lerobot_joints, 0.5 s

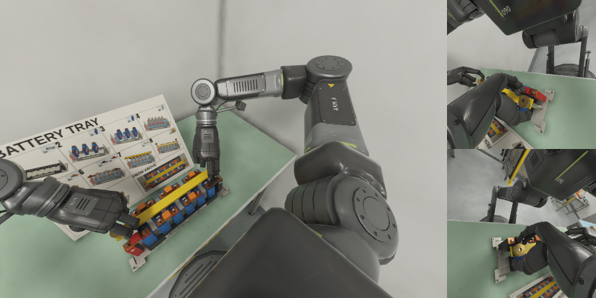R joints 114 61 -115 113 134 -84 -100, 315 -237 125, 0 1 -100, -80 60 0, 43, tips 15 18 124, 24 76 126, 7 76 125, -10 39 63, -21 39 58. L joints 105 37 -103 113 130 -64 -69, 315 57 125, 0 1 -100, 68 73 0, 44, tips 15 -17 125, 24 -76 125, 6 -76 125, -10 -40 62, -22 -39 57. Torso joints 263. Base. Head -42 45. Camera 85 -55 531, 48 -47 -74, -67 -74 4
{"right_j1.pos": 114.3, "right_j2.pos": 60.9, "right_j3.pos": -115.5, "right_j4.pos": 112.8, "right_j5.pos": 133.5, "right_j6.pos": -83.7, "right_j7.pos": -99.7, "right_grip.pos": 45, "right_thumb_x.pos": 14.8, "right_thumb_y.pos": 18.2, "right_thumb_z.pos": 124.3, "right_index_x.pos": 24.2, "right_index_y.pos": 76.2, "right_index_z.pos": 125.9, "right_middle_x.pos": 6.5, "right_middle_y.pos": 76.4, "right_middle_z.pos": 125.3, "right_ring_x.pos": -9.8, "right_ring_y.pos": 39.3, "right_ring_z.pos": 63.2, "right_little_x.pos": -21.4, "right_little_y.pos": 39.2, "right_little_z.pos": 57.6, "left_j1.pos": 104.9, "left_j2.pos": 37.1, "left_j3.pos": -103.2, "left_j4.pos": 113.3, "left_j5.pos": 130.3, "left_j6.pos": -64.1, "left_j7.pos": -69.0, "left_grip.pos": 46, "left_thumb_x.pos": 14.9, "left_thumb_y.pos": -17.1, "left_thumb_z.pos": 124.6, "left_index_x.pos": 24.1, "left_index_y.pos": -76.3, "left_index_z.pos": 124.9, "left_middle_x.pos": 5.7, "left_middle_y.pos": -76.3, "left_middle_z.pos": 125.0, "left_ring_x.pos": -9.5, "left_ring_y.pos": -39.7, "left_ring_z.pos": 62.3, "left_little_x.pos": -21.6, "left_little_y.pos": -39.3, "left_little_z.pos": 56.8, "t1.pos": 262.7, "forward.pos": 0.0, "left.pos": 0.0, "turn_left.pos": 0.0, "pan.pos": -41.9, "tilt.pos": 45.1}

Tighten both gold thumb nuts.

{"right_j1.pos": 112.9, "right_j2.pos": 48.1, "right_j3.pos": -113.9, "right_j4.pos": 112.0, "right_j5.pos": 127.5, "right_j6.pos": -99.7, "right_j7.pos": -128.3, "right_grip.pos": 24, "right_thumb_x.pos": 14.9, "right_thumb_y.pos": 27.0, "right_thumb_z.pos": 124.3, "right_index_x.pos": 24.0, "right_index_y.pos": 63.9, "right_index_z.pos": 124.9, "right_middle_x.pos": 6.5, "right_middle_y.pos": 66.3, "right_middle_z.pos": 125.3, "right_ring_x.pos": -9.8, "right_ring_y.pos": 39.9, "right_ring_z.pos": 66.0, "right_little_x.pos": -21.2, "right_little_y.pos": 39.4, "right_little_z.pos": 59.9, "left_j1.pos": 119.0, "left_j2.pos": 44.7, "left_j3.pos": -118.3, "left_j4.pos": 129.4, "left_j5.pos": 109.8, "left_j6.pos": -35.2, "left_j7.pos": -18.8, "left_grip.pos": 26, "left_thumb_x.pos": 14.9, "left_thumb_y.pos": -27.8, "left_thumb_z.pos": 124.5, "left_index_x.pos": 23.8, "left_index_y.pos": -67.1, "left_index_z.pos": 125.5, "left_middle_x.pos": 6.6, "left_middle_y.pos": -65.9, "left_middle_z.pos": 125.6, "left_ring_x.pos": -10.3, "left_ring_y.pos": -40.6, "left_ring_z.pos": 65.7, "left_little_x.pos": -20.7, "left_little_y.pos": -38.7, "left_little_z.pos": 59.6, "t1.pos": 261.2, "forward.pos": 0.1, "left.pos": 0.0, "turn_left.pos": 0.0, "pan.pos": -41.8, "tilt.pos": 45.1}
